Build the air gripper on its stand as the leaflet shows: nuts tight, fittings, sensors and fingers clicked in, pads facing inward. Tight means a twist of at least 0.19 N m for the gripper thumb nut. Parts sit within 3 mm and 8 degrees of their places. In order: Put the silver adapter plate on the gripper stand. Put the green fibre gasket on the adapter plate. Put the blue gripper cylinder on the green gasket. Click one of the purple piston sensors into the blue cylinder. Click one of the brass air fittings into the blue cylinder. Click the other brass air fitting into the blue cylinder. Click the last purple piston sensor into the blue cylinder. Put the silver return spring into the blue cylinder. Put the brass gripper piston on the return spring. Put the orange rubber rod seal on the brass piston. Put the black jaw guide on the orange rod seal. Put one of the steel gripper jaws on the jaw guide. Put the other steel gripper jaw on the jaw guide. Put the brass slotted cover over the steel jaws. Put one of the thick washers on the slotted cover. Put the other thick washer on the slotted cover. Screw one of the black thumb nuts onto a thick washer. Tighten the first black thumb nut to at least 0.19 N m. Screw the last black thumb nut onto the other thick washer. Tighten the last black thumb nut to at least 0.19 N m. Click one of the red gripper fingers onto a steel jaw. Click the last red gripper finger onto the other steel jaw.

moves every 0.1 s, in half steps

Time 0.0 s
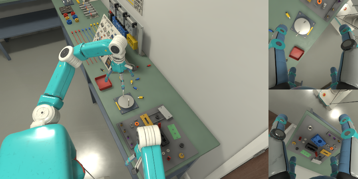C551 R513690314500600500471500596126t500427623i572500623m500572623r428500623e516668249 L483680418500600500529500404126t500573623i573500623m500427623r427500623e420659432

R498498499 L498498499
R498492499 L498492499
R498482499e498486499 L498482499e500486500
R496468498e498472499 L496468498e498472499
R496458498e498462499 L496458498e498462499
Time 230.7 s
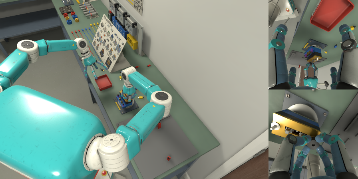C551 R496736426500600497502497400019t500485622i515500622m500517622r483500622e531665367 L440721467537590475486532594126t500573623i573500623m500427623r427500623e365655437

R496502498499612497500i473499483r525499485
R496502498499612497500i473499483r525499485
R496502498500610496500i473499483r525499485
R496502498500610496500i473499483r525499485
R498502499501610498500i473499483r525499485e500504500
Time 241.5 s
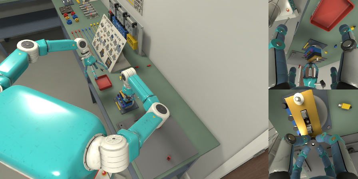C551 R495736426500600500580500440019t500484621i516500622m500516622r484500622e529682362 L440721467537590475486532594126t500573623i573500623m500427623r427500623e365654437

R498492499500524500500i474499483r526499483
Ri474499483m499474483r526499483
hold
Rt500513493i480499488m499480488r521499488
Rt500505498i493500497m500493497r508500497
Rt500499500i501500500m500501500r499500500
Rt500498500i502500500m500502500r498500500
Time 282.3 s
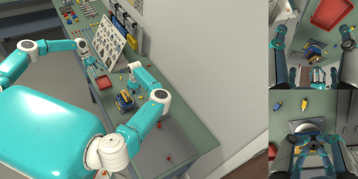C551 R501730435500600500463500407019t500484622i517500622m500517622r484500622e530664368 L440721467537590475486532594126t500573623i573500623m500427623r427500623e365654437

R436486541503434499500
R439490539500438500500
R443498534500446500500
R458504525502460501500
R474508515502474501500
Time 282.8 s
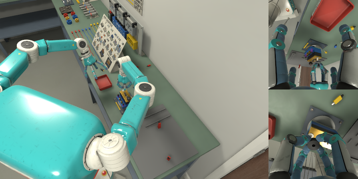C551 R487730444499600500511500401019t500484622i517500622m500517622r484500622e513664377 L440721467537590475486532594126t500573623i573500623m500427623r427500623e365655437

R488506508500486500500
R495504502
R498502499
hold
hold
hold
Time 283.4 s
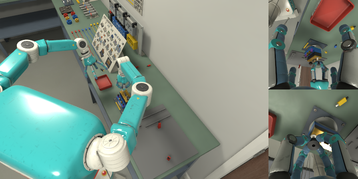C551 R486732445500600500515500401019t500484622i517500622m500517622r484500622e510665378 L440721467537590475486532594126t500573623i573500623m500427623r427500623e365655437

R496502494503500499500
R494506489503500497500
R495508491
R499506497
R501508498
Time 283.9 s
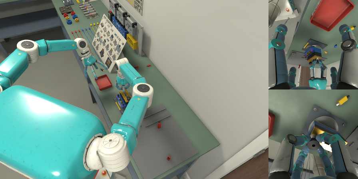C551 R486734444501600501515501401019t500484622i517500622m500517622r484500622e511666377 L440721467537590475486532594126t500573623i573500623m500427623r427500623e365655437

R501510498
hold
hold
R500498496
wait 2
R500500496
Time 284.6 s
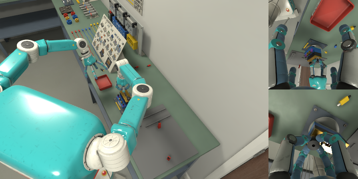C551 R486735444501600501515501401019t500484622i517500622m500517622r484500622e511667377 L440721467537590475486532594126t500573623i573500623m500427623r427500623e365655437

R500504496
R500506496
R500506496
hold
hold
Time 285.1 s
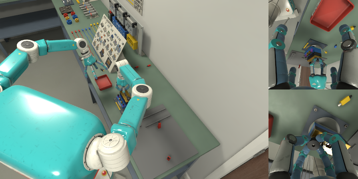C551 R486737444501600501515501401019t500484622i517500622m500516621r484500622e511667377 L440721467537590475486532594126t500573623i573500623m500427623r427500623e365655437

R500500496500546500500
R501500494500590500500
R501500494501606503500e503502499
R501500494501610503500
R501500494499610502500
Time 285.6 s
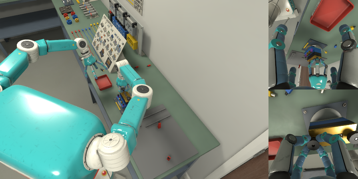C551 R486737445500600502445502416019t500484622i517500622m500516621r484500622e511668377 L440721467537590475486532594126t500573623i573500623m500427623r427500623e365654437

R498502495499610502500
R498502495500610500500t500520488i474500484
R499502493500612500500e500502500
R499502493501610503500
R499502493501610503500
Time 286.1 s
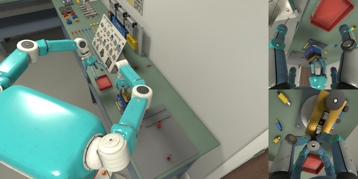C551 R486737444501600502400501503019t500484622i517500621m500516621r484500622e511669377 L440721467537590475486532594126t500573623i573500623m500427623r427500623e365655437

R499502493499610502500
R498502495499610502500
R498502495501610503500
R498502495501610503500e501504498
R498502495501610503500
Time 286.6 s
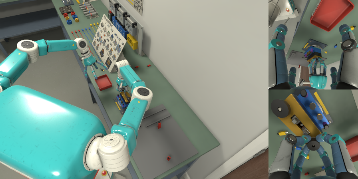C551 R486737444501600502450499587019t500484622i517500621m500517622r484500622e510670376 L440721467537590475486532594126t500573623i573500623m500427623r427500623e365655437

R498502495501610503500
R498502495501610503500
R498502495499610502500
R498502495499610502500
R498502495501610503500e501506498
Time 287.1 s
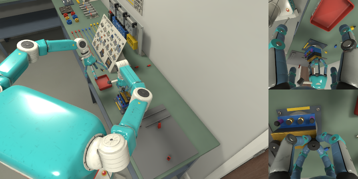C551 R486737444501600501548499588019t500484622i517500622m500517622r484500622e510673376 L440721467537590475486532594126t500573623i573500623m500427623r427500623e365655437

R498502495502612501500
R498502495502610501500
R498502495501610503500
R500502496501610503500
R500502496499610502500
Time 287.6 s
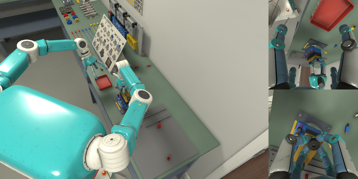C551 R486737444501600502600499505019t500484622i517500622m500517622r485500622e509675375 L440721467537590475486532594126t500573623i573500623m500427623r427500623e365654437

R502500496500612500500e496506498
R502500496500612500500
R502500496502602501500
R502500495502564501500
R502500495500524500500
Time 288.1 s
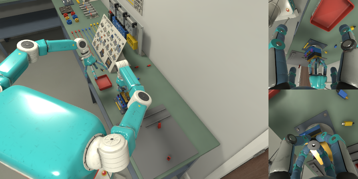C551 R486737444501600502568501426019t500484622i517500622m500517621r485500622e509677375 L440721467537590475486532594126t500573623i573500623m500427623r427500623e365655437

hold
hold
Rt500511495i485500493m500485493r515500493
Rt500501500i499500500m500499500r501500500
R502502496t500499500i501500500m500501500r499500500
Rt500498500i502500500m500503500r498500500
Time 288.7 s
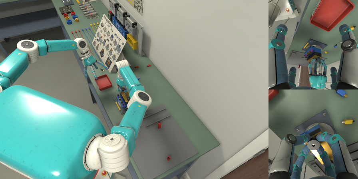C551 R486737444501600502566501425022t500482623i519500623m500518622r483500622e508677375 L440721467537590475486532594126t500573623i573500623m500427623r427500623e365655437

Rt500497499i503500499m500504499r497500499
Rt500493500i506500500m500508501r493500500
Rt500492500i507500500m500511502r492500500
Rt500495500i505500501m500513503r494500501
Rm500514504r496500501
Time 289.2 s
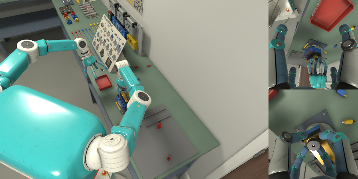C551 R486737444501600501566500425033t500474623i526500622m500520620r475500622e508677375 L440721467537590475486532594126t500573623i573500623m500427623r427500623e365655437

Rm500516504
R502494495m500517504
R503484493497502501500m500518504
R503480493497476501500m500519504
R502486495499432502500t500500501m500517504
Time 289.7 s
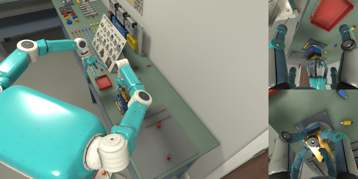C551 R486735444501600500576500435049t500474622i526500623m500536624r474500623e509676375 L440721467537590475486532594126t500573623i573500623m500427623r427500623e365655437

R498494499500402500500m500499500e505484502
R497496501500392500500m500491499
R498496499500390500500m500489498
R499496497500390500500
R500496500500390500500
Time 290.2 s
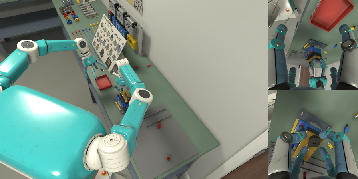C551 R486734444500600500595500530041t500474623i526500623m500528623r474500623e510673376 L440721467537590475486531594126t500573623i573500623m500427623r427500623e365654437

R500496500500390500500
R498496499500390500500m500499500
R499494497500388500500e503486503
R499496497500390500500
R499496497501390498500
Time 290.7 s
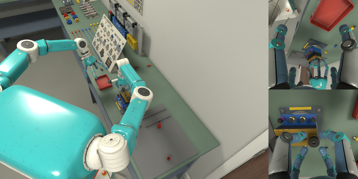C551 R486734444500600500523500597040t500474623i526500623m500527623r474500623e510671376 L440721467537590475486532594126t500573623i573500623m500427623r427500623e365654437

R499498497501390498500
R501498498500390500500
R501498498500390500500
R500496500500390500500
R498496499500390500500e501488503
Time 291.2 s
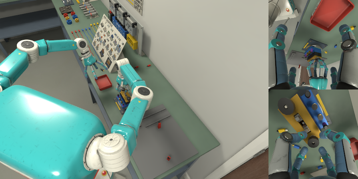C551 R486734444500600500428499569040t500474623i526500623m500527623r474500623e511670376 L440721467537590475486532594126t500573623i573500623m500427623r427500623e365654437

R499498497501390498500
R502498496501390498500
R499496497500390500500
R499496497500390500500
R497496497500390500500
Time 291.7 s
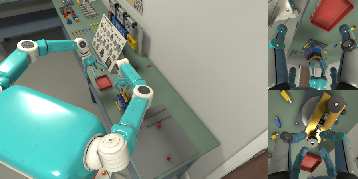C551 R486734444500600501404500474040t500474623i526500623m500527623r474500623e511668377 L440721467537590475486532594126t500573623i573500623m500427623r427500623e365654437

R499498497501390498500
R501498498501390498500e498492505
R501498498500390500500
R501496498500390500500
R499498497501390498500
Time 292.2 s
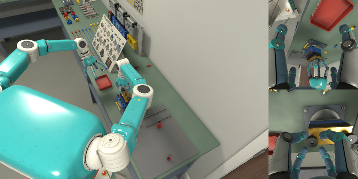C551 R486734444500600500473500404040t500474623i526500623m500527623r474500623e511667377 L440721467537590475486532594126t500573623i573500623m500427623r427500623e365654437

R498496499501390498500
R498496499500414500500
R499496497500458500500
R499498497500488500500
hold
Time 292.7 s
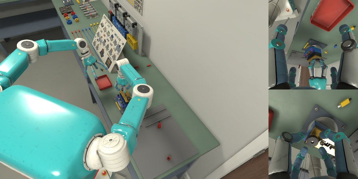C551 R486734444500600500523500403040t500474623i526500623m500527623r474500623e511667377 L440721467537590475486532594126t500573623i573500623m500427623r427500623e365654437

hold
R499500497t500506500i495500500m500495500r505500500
R499502497
R499502497t500506500i495500500m500495500r505500500
R499500497500508500500t500505500i495500500m500495500r505500500
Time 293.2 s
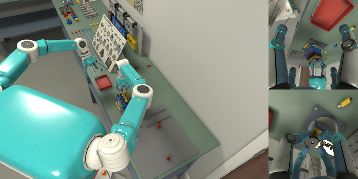C551 R486735444500600500522500402030t500479624i522500623m500522623r478500623e511667377 L440721467537590475486532594126t500573623i573500623m500427623r427500623e365654437

R499500497500546500500t500501499i495500500m500495500r505500500e499496502
R501498498500588500500t500504499i497500499m500497499r503500499
R502498496500606500500t500510495i488500494m500489494r511500494
R500498496500610500500t500517491i480500488m500481488r520500488
R500498496500610500500t500519489i478500486m500479487r523500485
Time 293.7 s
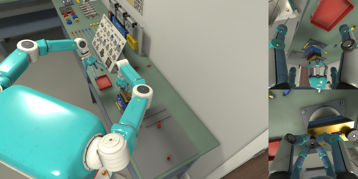C551 R486736444500600500442500419020t500482623i516500621m500515620r483500622e511668377 L440721467537590475486532594126t500573623i573500623m500427623r427500623e365654437

R500496496500610500500t500520488i477500485m500479487r525500484
R500494496500610500500t500521488i476500485m500478486r526500483e500500500
R502494496500612500500
R502494496500612500500m500477486
R502494496499610502500
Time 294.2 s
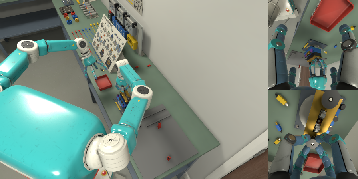C551 R485736444500600501400500509019t500483622i515500621m500515620r483500621e511669377 L440721467537590475486532594126t500573623i573500623m500427623r427500623e365654437

R502494495499610502500e503498499
R502494495500610500500
R501494494500610500500m499476484
R501494494500612500500
R501494494500610500500
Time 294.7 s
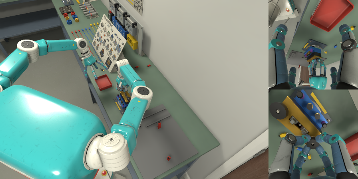C551 R486736444500600501457499590019t500483622i516500621m500516621r483500621e510670377 L440721467537590475486532594126t500573623i573500623m500427623r427500623e365654437

R499494493499610502500
R499494493499610502500
R501492494500610500500e500502500
R499492493500610500500e502500501
R499492493500610500500
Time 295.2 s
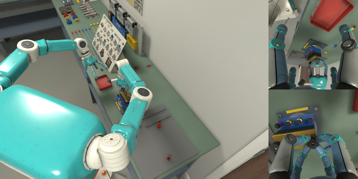C551 R486736445500600501555499583019t500483622i516500621m500516621r484500621e510672376 L440721467537590475486532594126t500573623i573500623m500427623r427500623e365654437

R499492493499612502500
R499492493499610502500
R499492493500610500500
R499494493500610500500
R499494493500610500500e501504498
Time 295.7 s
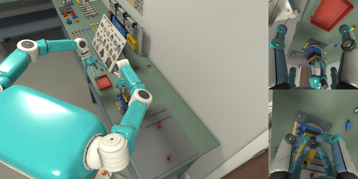C551 R486736444500600500600500495019t500483622i517500621m500515620r484500621e509674375 L440721467537590475486532594126t500573623i573500623m500427623r427500623e365654437

R498492495500610500500i475501484m499476484r524501485
R498492495500610500500
R498494495500602500500
R497494497500564500500
R497492497500524500500
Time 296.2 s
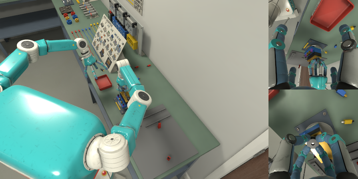C551 R486736444500600500566500425019t500483622i516500621m500515620r484500621e508676375 L440721467537590475486532594126t500573623i573500623m500427623r427500623e365654437

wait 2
Rt500516491i481501489m499482489r519501489
Rt500505498i493500497m500493497r507500497
R498492495t500499500i501500500m500501500r499500500
Rt500498500i502500500m500502500r498500500
Rt500498500i502500500m500503500r497500500
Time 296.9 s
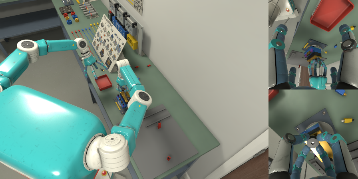C551 R486736444500600500565500424024t500479623i519500622m500517621r482500622e509676375 L440721467537590475486532594126t500573623i573500623m500427623r427500623e365654437

Rt500497500i503500500m500504500r496500500
Rt500494499i506500500m500507501r494500500
Rt500495500i506500501m500507502r494500501
hold
Rm500504501r497500501
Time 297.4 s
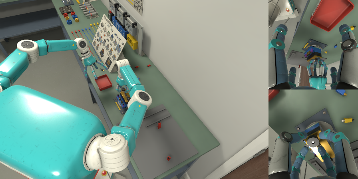C551 R486735444500600500566500424038t500474623i526500623m500525622r475500623e509676375 L440721467537590475486532594126t500573623i573500623m500427623r427500623e365655437

hold
R499494497m500503501
R499492497500492500500
R498492499500454500500
R500494500500412500500m500499500e502486505
R501496498500394500500m500499500
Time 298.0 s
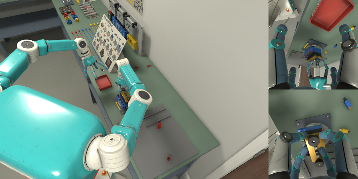C551 R486734444500600500592500460040t500474623i526500623m500527623r474500623e509675375 L440721467537590475486532594126t500573623i573500623m500427623r427500623e365654437

R501496498500390500500
R499498497500390500500
R501498498500390500500
R501498498501390498500e505488502
R499496497500390500500
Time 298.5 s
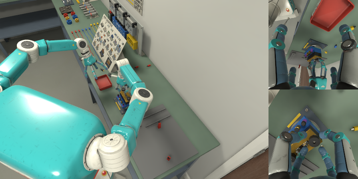C551 R486735444501600500581499558040t500473623i526500623m500526623r474500623e510672376 L440721467537590475486532594126t500573623i573500623m500427623r427500623e365655437

R499496497500390500500
R499498497500390500500
R499496497500390500500
R500494500500390500500
R500496500500390500500e501488503
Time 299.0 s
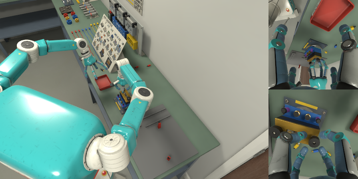C551 R486734444500600500492500600040t500473623i526500623m500526623r474500623e511671376 L440721467537590475486532594126t500573623i573500623m500427623r427500623e365655437

R501498498500390500500
R501496498500390500500
R499496497500390500500
R498496499501390498500
R498496499501390498500
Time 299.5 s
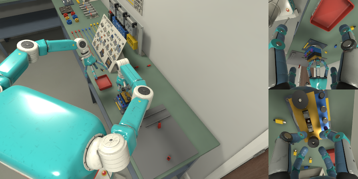C551 R486734444500600500410500544040t500473623i526500623m500526623r474500623e511669377 L440721467537590475486532594126t500573623i573500623m500427623r427500623e365655437

R499498497500390500500e501488503
R499498497500390500500
R500496500500390500500
R499498497500390500500
R499498497501390498500
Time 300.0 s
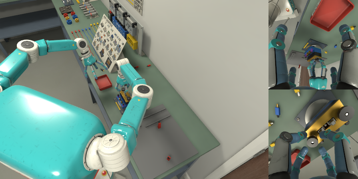C551 R486734444500600500416500445040t500473623i526500623m500526623r474500623e511667377 L440721467537590475486532594126t500573623i573500623m500427623r427500623e365655437

R499498497501390498500
R499496497500390500500
R499496497500390500500
R499496497500390500500e502492501
R498498499500398500500
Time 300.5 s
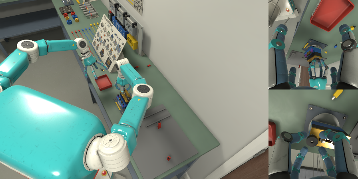C551 R486734444500600500504500400040t500473623i526500623m500526623r474500623e511667377 L440721467537590475486532594126t500573623i573500623m500427623r427500623e365655437

R498496499500436500500
R499498497500476500500
hold
hold
R500500500t500504500i496500500m500496500r503500500
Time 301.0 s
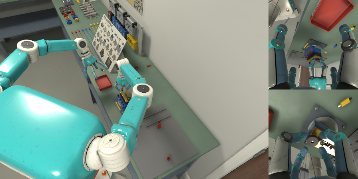C551 R486735444500600500523500403039t500474623i526500623m500526623r474500623e511666377 L440721467537590475486532594126t500573623i573500623m500427623r427500623e365655437

R498504499t500505500i495500500m500495500r504500500
R499504497t500505500i495500500m500495500r504500500
R499502497500508500500t500505500i495500500m500495500r504500500
R499500497500546500500t500505500i495500500m500495500r504500500
R499498497500586500500t500501500m500497500r504500500
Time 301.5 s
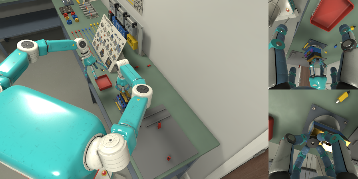C551 R486736444500600500499500400025t500480624i520500624m500519623r480500623e511667377 L440721467537590475486532594126t500573623i573500623m500427623r427500623e365655437

R501498498500606500500t500503498i496500498m500496498r503500499
R502498496500610500500t500510495i486500493m500488494r512500494e500500500
R499496497500610500500t500517491i479500488m500480488r520500488
R499496497500610500500t500518490i478500487m500479487r523500486
R499496497500610500500t500517491i480500488m500480488r522500487
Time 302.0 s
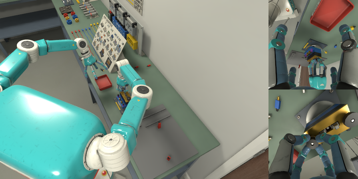C551 R486736444500600500414500449020t500482622i515500622m500515621r482500621e511668377 L440721467537590475486532594126t500573623i573500623m500427623r427500623e365654437

R500494496500612500500t500514493i483500491m500483491r518500490
R500494496500612500500t500516491i481500488m500480488r521500487e503500499
R500494496500610500500t500518489i478500486m499477485r524500485
R500494496500610500500t500520488i476500484m499475483r527500483
R500494496500610500500m499475483
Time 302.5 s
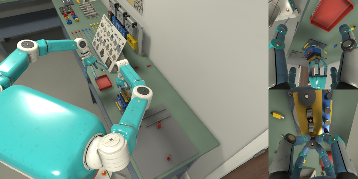C551 R485736444500600501412500548019t500483622i515500621m500515621r482500621e510670377 L440721467537590475486532594126t500573623i573500623m500427623r427500623e365654437

R501494494500610500500m499474483
R501494494500610500500m499474483e502500501
R501494494499610502500
R501494492499610502500m499474483
R501494492500612500500m499474482
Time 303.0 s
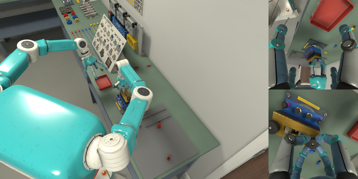C551 R486736445500600501496499600019t500483622i516500621m500516621r483500621e510671376 L440721467537590475486532594126t500573623i573500623m500427623r427500623e365655437

R501492492498610499500t500519489m499473482
R501492492499610502500i475500484m498473482
R500492491500612500500m498473482e503500499
R500494491500610500500m498474482
R499494493500610500500i474500483m498473482
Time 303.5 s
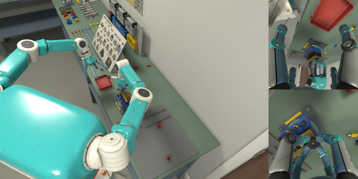C551 R486736445500600501584499554019t500483622i516500622m500515621r484500621e510672376 L440721467537590475486532594126t500573623i573500623m500427623r427500623e365654437

R499494493499610502500m498474482r525500484
R499494493499610502500m498474482
R499494493500610500500m498474482
R497494492500610500500m498474483e500504500
R496494494499610502500m498475483
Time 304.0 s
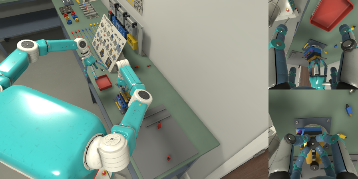C551 R486736444500600501590500456019t500483622i516500622m500515621r484500621e509675375 L440721467537590475486532594126t500573623i573500623m500427623r427500623e365654437

R496492494499602502500m498475483
R496492494500564500500m498475483
R497494497500524500500m498475483
Rm498475483
Rm498475483
Rt500515492i480500489m498480489r520500489
Rt500505498i493500497m499493497r507500497
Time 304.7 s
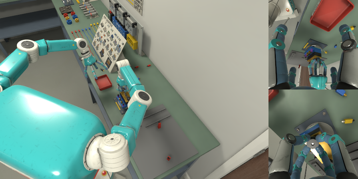C551 R486736444500600501565501424020t500482622i516500622m500515621r483500622e509676375 L440721467537590475486532594126t500573623i573500623m500427623r427500623e365654437

R495492496t500499500i501500500m500501500r499500500
Rt500498500i502500500m500502500r498500500
Rt500497500i502500500m500503500r497500500
Rt500497500i503500500m500504500r496500500
Rt500495500i506500500m500507501r494500501
